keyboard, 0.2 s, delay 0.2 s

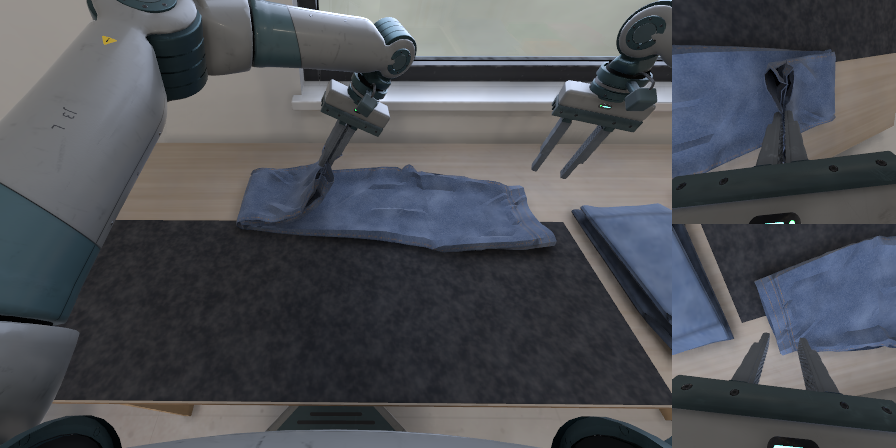R 468 402 472, 0 100 0, -90 0 43, 46. L -23 418 515, -43 90 0, -90 -43 0, 5. Base. Head 0 52. Camera 554, 0 79 62, 100 0 0

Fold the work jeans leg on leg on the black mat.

R> d10 f1 s5 q4 L> d23 f26 j2 x5
